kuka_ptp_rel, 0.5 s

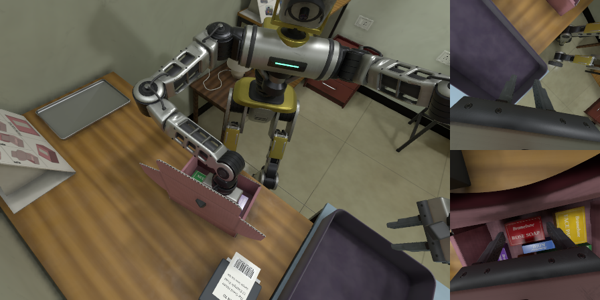R joints 79 33 -91 95 -112 83 -95, 496 -142 817, 19 -8 -98, -36 -93 0, 85. L joints 114 29 -121 45 -49 96 -76, 564 267 1025, -11 -21 -97, -99 -1 11, 35. Torso joints 354. Base. Camera 750 -150 1500, -58 1 -82, -14 98 11

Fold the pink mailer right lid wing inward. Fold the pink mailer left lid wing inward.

R: PTP_REL {A1 8.11, A2 5.04, A3 8.54, A4 7.61, A5 14.48, A6 13.38, A7 15.53}
L: PTP_REL {A1 -0.07, A2 -0.11, A3 0.01, A4 -0.21, A5 0.01, A6 0.07, A7 -0.07}
